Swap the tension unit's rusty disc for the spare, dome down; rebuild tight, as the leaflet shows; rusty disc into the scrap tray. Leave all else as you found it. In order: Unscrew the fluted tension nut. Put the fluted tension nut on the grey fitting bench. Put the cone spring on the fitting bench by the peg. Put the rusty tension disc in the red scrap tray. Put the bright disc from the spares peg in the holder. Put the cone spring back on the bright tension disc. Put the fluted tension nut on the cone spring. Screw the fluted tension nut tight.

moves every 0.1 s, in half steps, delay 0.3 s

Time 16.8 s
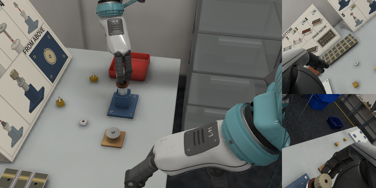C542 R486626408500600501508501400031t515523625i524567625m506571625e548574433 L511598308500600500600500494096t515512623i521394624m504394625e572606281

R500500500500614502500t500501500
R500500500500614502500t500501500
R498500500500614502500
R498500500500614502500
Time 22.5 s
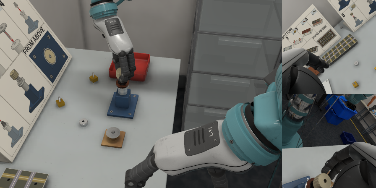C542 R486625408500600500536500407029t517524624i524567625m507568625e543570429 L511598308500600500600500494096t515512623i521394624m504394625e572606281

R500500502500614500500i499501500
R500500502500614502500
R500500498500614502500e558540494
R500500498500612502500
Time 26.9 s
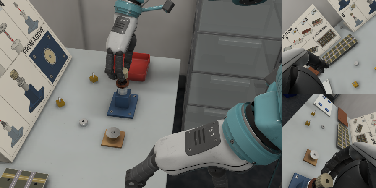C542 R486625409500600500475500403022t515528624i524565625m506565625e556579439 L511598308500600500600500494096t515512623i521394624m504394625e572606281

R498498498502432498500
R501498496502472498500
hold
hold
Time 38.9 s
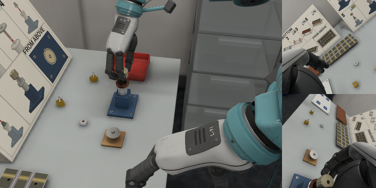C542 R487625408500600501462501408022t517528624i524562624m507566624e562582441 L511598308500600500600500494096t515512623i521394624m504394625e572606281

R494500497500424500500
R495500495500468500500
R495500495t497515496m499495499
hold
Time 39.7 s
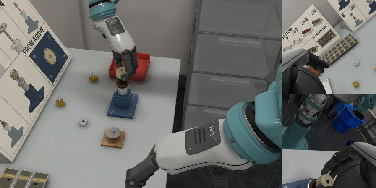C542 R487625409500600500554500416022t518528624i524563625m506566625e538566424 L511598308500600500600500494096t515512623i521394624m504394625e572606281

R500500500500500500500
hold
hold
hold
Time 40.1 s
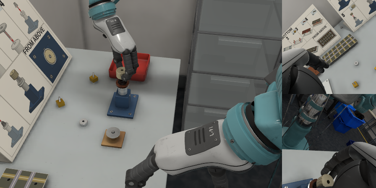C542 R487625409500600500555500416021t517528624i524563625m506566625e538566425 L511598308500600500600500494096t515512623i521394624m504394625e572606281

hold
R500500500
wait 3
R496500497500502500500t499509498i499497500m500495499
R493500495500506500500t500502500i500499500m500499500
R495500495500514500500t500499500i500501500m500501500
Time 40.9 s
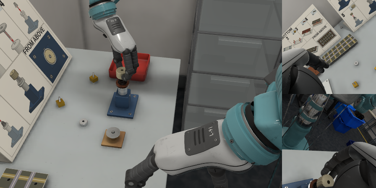C542 R487625409500600500555500416021t516528624i524563625m506566625e539566425 L511598308500600500600500494096t515512623i521394624m504394625e572606281

R497500495500526500500t500499500m500501500
R496502497500560502500t499499500i500502500m500502500
R498500500500594502500t499498500i500502500m500503500
R500500502500610500500t499494500i500507500m500506500
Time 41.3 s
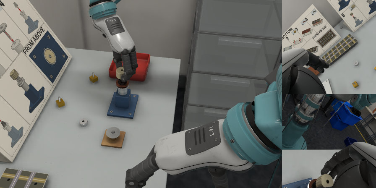C542 R487625409501600500548500412025t517526624i524564625m506567625e539567425 L511598308500600500600500494096t515512623i521394624m504394625e572606281

R500498500500614500500t499494500i499509500
R500500498500614500500
R500500500498614502500t500499500i500503500
R500500500498612502500
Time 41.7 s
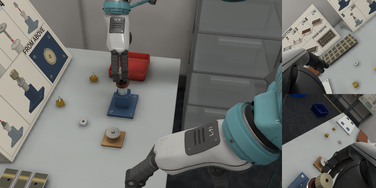C542 R486625409501600501473501404036t515521625i524571625m506573625e559580439 L511598308500600500600500494096t515512623i521394624m504394625e572606281

R500500498500612502500i500499500
R499500496500614502500m501500500
R498500498500614502500e513554433
R500500500500614500500
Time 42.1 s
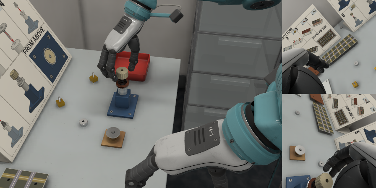C542 R487625409501600500416501446040t515520624i524575625m506574625e571586443 L511598308500600500600500494096t515512623i521394624m504394625e572606281

R500500502502614500500
R500500502502614498500
R500502500502614498500
R500502498502614498500
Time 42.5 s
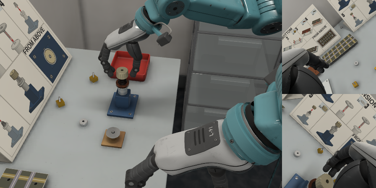C542 R486625408500600499407500536039t515520624i524574625m507574625e574598426 L511598308500600500600500494096t515512623i521394624m504394625e572606281

R501502496502614498500e431480407
R501500496502614498500
R498498500502614498500e427452394
R500498500500614498500e426434378
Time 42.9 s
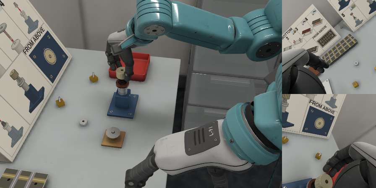C542 R486625408499600499455501589039t515520625i524574625m507574625e566600410 L511598308500600500600500494096t515512623i521394624m504394625e572606281

R503502492501604496500e426418398
R504502489501564496500e451438445
hold
R501500496500504498500
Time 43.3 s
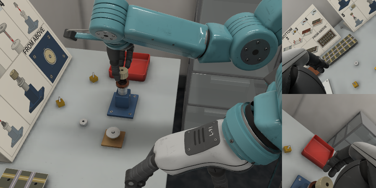C542 R486625409499600500545501589039t515520625i524574625m507574625e547586384 L511598308500600500600500494096t515512623i521394624m504394625e572606281

hold
hold
hold
hold
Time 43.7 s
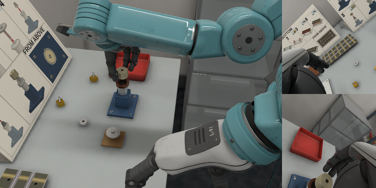C542 R486625408500600500554500584039t515520625i524574625m507574625e545582381 L511598308500600500600500494096t515512623i521394624m504394625e572606281

R500500500500496500500t500505500i500495500m500495500
R500500500500494500500
R500500500500488500500t500505500i500495500m500494500
R500500500500476500500t500505500i500495500m500494500e520526516
R500500502500442500500t500504500i500495500m500494500e543556544
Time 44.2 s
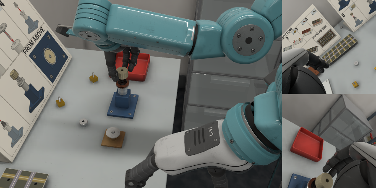C542 R486625408500600500552500585034t515522625i524571625m507571626e545582381 L511598308500600500600500494096t515512623i521394624m504394625e572606281

R500500502500406500500t500505500i500495500m500500499e565572582
R500500500500388500500t499500500i500495500m500501499e575566596
R500502498498386500500t500505499i500499500m500496499
R502502498498386500500t500511497i499497499m499493499e570536587
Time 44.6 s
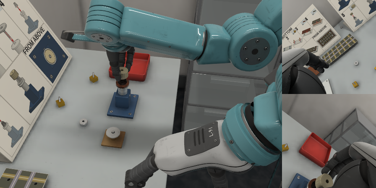C542 R486625408500600500514500599025t515526625i524565626m507566626e554593390 L511598308500600500600500494096t515512623i521394624m504394625e572606281

R502500498500386500500t501517495i499494497m499491497e564520602
R502500498500386500500t501517495i499493497m499491497
R502500500498386500500i499492498m500490497
R500500500498386500500e537474604
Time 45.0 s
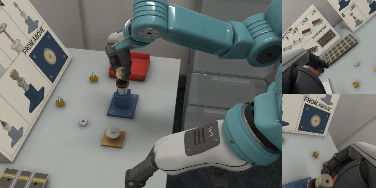C542 R486625408500600500444500583023t516527625i524565626m506566626e565600405 L511598308500600500600500494096t515512623i521394624m504394625e572606281

R500498500498388500500t500515496
R500498500496388499500
R500498500496386499500
R500498500498386500500
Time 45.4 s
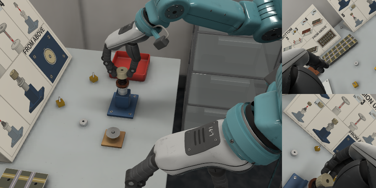C542 R487625408500600501401500513022t516528624i524564625m506566626e575598426 L511598308500600500600500494096t515512623i521394624m504394625e572606281

R500500502498388500500e450456522
R500500502498388500500
R500500500498388500500
R498500500498386500500
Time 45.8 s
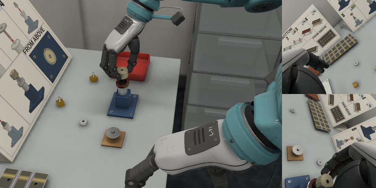C542 R487625408501600501431501428022t515528624i524564625m506565626e570585443 L511598308500600500600500494096t515512623i521394624m504394625e572606281

R498500500498386500500
R498500500500388500500
R498500498502394500500
R498500498502432500500
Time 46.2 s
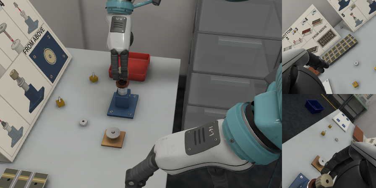C542 R487625408500600500496500400022t516528625i524564625m506565626e556578439 L511598308500600500600500494096t515512623i521394624m504394625e572606281

hold
hold
hold
Rt499513496i499495498m500493497
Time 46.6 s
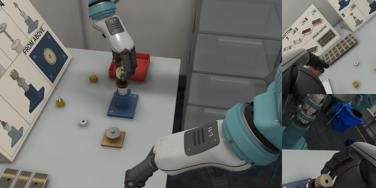C542 R486625408500600500554499416022t516527625i524563625m506564626e539566425 L511598308500600500600500494096t515512623i521394624m504394625e572606281

R498500500500504500500t500504499i500498499m500498499
R498500500500512500500t500499500i500501500m500501500
R498500498500526500500t500499500i500501500m500501500
R498502498500560500500t500498500i500502500m500502500
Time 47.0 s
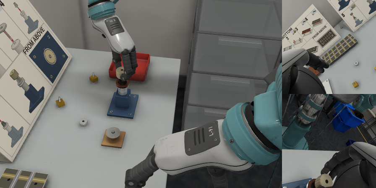C542 R486625408500600500554500416022t516527625i524563625m506564626e538566424 L511598308500600500600500494096t515512623i521394624m504394625e572606281

R498502500500594500500t500498500i500502500m500503500e583554571
R502500502500610500500t500496500i500506500m500506500
R502500500500614502500t499494500i500508500m500507500
R502500500500614502500t499496500
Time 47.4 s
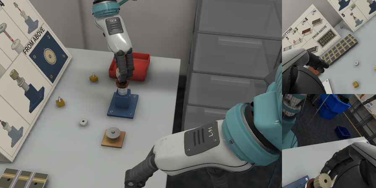C542 R486625408501600501514501401028t516524625i524566625m506567626e548574434 L511598308500600500600500494096t515512623i521394624m504394625e572606281

R502500500500614502500t499499500
R500500500498614502500
R498500500498612502500e551540488
R498502500500612502500
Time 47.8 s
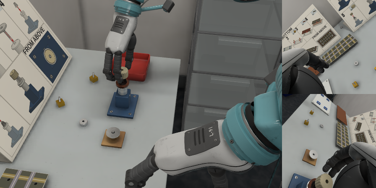C542 R486625408501600501444501417040t516519625i524574625m506574626e564581443 L511598308500600500600500494096t515512623i521394624m504394625e572606281

R500502500500614500500
R500500500500614500500
R500500500502614500500
R500500500502614500500
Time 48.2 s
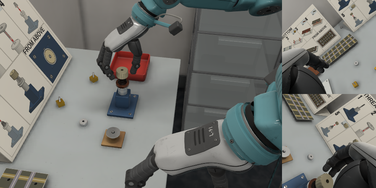C542 R487625408501600499400501495040t515520625i524574625m506574626e575592438 L511598308500600500600500494096t515512623i521394624m504394625e572606281

R500500498502614498500
R500500498502614498500
R500500498502614498500
R500500500502612498500
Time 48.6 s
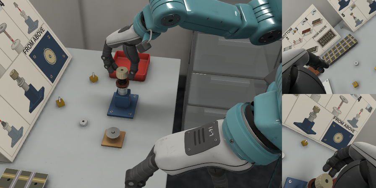C542 R486625408499600499422500563040t515520625i524574625m506574626e572598423 L511598308500600500600500494096t515512623i521394624m504394625e572606281

R498498500502610498500e431458381
R500498500500612498500e430438366
R503502492499606496500e426418390
R504504487501568494500e447436442
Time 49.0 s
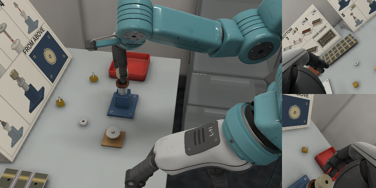C542 R486625409498600500495500600040t515520625i524574625m506574626e559596402 L511598308500600500600500494096t515512623i521394624m504394625e572606281

Re479472480
R501500496502504498500
R500498498
hold
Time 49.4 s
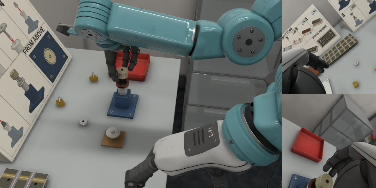C542 R486625408500600500553500585040t515520625i524574625m506574626e545582381 L511598308500600500600500494096t515512623i521394624m504394625e572606281

Rt500504499i499498500m500497499
R500500500498498500500t500507499i499495500m500494499
R500500500498494500500t500506500
R500500500500488500500i500495500m500495500
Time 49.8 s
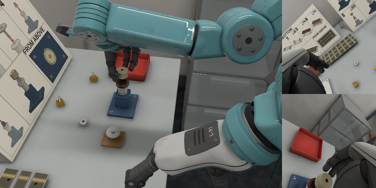C542 R486625408500600501554499584040t515520625i524574625m506574626e545582381 L511598308500600500600500494096t515512623i521394624m504394625e572606281

R500500500500478500500t500503500i500496500m500496500e518522511
R500498502500446500500t500504500i500496500m500496500e540550539
R499498504500410500500t500504500i500495500m500501500e562570578
R500500500500390500500t499500500i500495500e573568596
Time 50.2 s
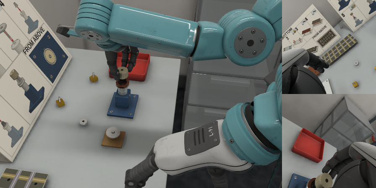C542 R486625408500600500545500589027t515526624i524568625m506567625e547585382 L511598308500600500600500494096t515512623i521394624m504394625e572606281

R502502498498386500500t500500499i500495500
R502500498498386500500t500508498i500498499m500497499
R500500500500386500500t501515496i499496498m500493498e564522600
R500500500500386500500t501519495i499493497m500491497
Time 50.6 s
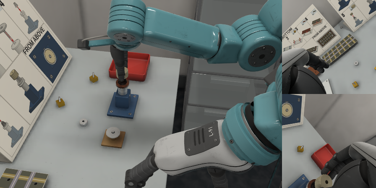C542 R486624408500600501484499599026t515525625i524564626m506568625e557595395 L511598308500600500600500494096t515512623i521394624m504394625e572606281

R500500502498386500500i499492498m500493498
R500500502498386500500t501516496e539478606
R502500502498386500500
R502500502498388500500
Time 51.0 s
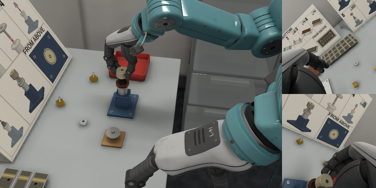C542 R486625408500600501416500554023t516528624i524565625m506566625e571601414 L511598308500600500600500494096t515512623i521394624m504394625e572606281

R500500502496388499500
R500500502496388499500
R499500504496388499500e451454524
R498500502498388500500
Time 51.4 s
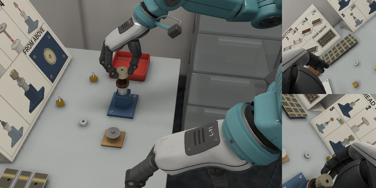C542 R487624408500600501403501474022t516528624i524564625m506566625e576594435 L511598308500600500600500494096t515512623i521394624m504394625e572606281

R498500502498386500500
R498498502498386500500
R498498500498388500500
R498498500500388500500
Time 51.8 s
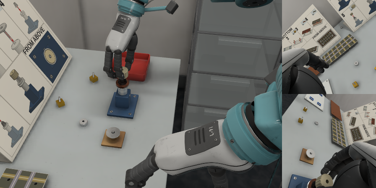C542 R487624408500600501454501411022t516528624i524564625m506566625e567584442 L511598308500600500600500494096t515512623i521394624m504394625e572606281

R498498500500392500500
R498496500500428500500
R498496498502472500500
R498498498
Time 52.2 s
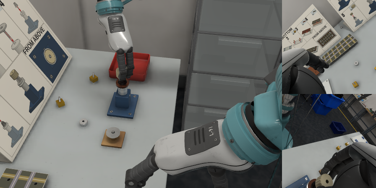C542 R487624409500600499534500406022t516528624i524564625m506566625e547573432 L511598308500600500600500494096t515512623i521394624m504394625e572606281

R498498498502500498500
hold
R498500498500500500500
hold
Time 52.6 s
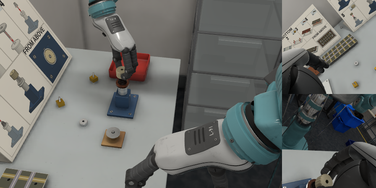C542 R486624409500600500554500416022t516528624i524564625m506566625e539566425 L511598308500600500600500494096t515512623i521394624m504394625e572606281

hold
R498494498
R498486498
R498476498
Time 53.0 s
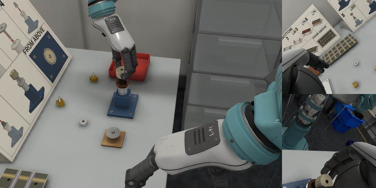C542 R486624409500600500554500416022t516528624i524564625m506566625e538566424 L511598308500600500600500494096t515512623i521394624m504394625e572606281

R498468498500502500500
R508460499500512500500
R522456502500522500500e541514558
R534470502500530500500e553518568
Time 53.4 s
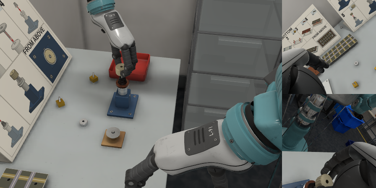C542 R486620408500600500554500416022t516528624i524564625m506566625e539566425 L511598308500600500600500494096t515512623i521394624m504394625e572606281

R538486501500536500500e560524563
R549498498498538500500e573530559
R561504500498538500500
R565512501498538498500
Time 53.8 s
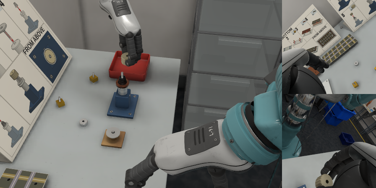C542 R492613408500600501535501407022t516528624i524564625m506566625e549570439 L511598308500600500600500494096t515512623i521394624m504394625e572606281

R559522502498538498500
R542532501498536500500e572524529
R528538501498536500500t499515496i498492497m500492497e562524517
R516544501500536500500
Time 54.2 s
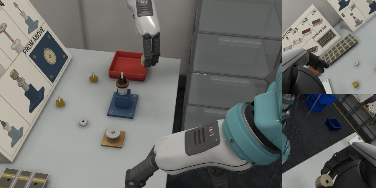C542 R505615408500600500508500400022t516528624i524564625m506566625e567575450 L511598308500600500600500494096t515512623i521394624m504394625e572606281

R506550501500538500500
R502560498500538500500
R500566498500536500500
R500566498500536500500
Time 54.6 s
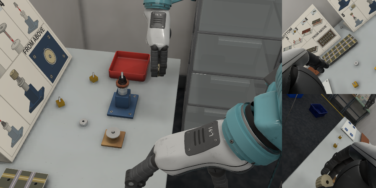C542 R509623409500600500484500401022t515528624i524563625m507566625e576579452 L511598308500600500600500494096t515512623i521394624m504394625e572606281

R502566500500536500500t502516496i499493498
R502562500500530502500
R500558500500522502500
R498548500
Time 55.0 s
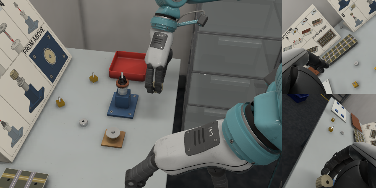C542 R509637408501600500458500409022t515528624i524563625m507566625e583583451 L511598308500600500600500494096t515512623i521394624m504394625e572606281

R498540500
R496522499
hold
R500500500
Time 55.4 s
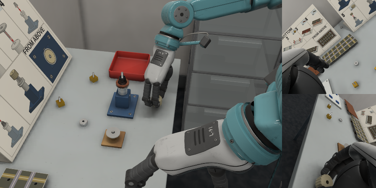C542 R509649408500600499446500416022t515528625i524563625m507566625e587588448 L511598308500600500600500494096t515512623i521394624m504394625e572606281

hold
Rt502513497i499495499m499493498
R500504500t501505499i499498499m500497499
R500510500t500499500i500501500m500501500
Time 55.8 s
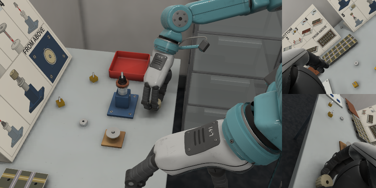C542 R509651408500600500446500416022t515528625i524563625m507566625e587589447 L511598308500600500600500494096t515512623i521394624m504394625e572606281

Rt499499500
Rt499498500i500502500m500502500
Rt499498500i500502500m500502500
Rt499494500i500505500m500505500
